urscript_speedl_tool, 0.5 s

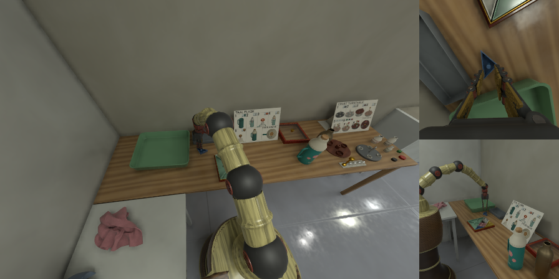R -71 899 720, 1 100 0, -28 0 -96, 28. Base. Camera 1779, 0 75 66, 100 0 0

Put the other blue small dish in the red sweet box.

speedl(in_tool([0.001, 0.000, 0.006, 0.00, 0.00, 0.00]), a=5)
rq_move(201)
set_base([0.000, 0.000, 0.000])
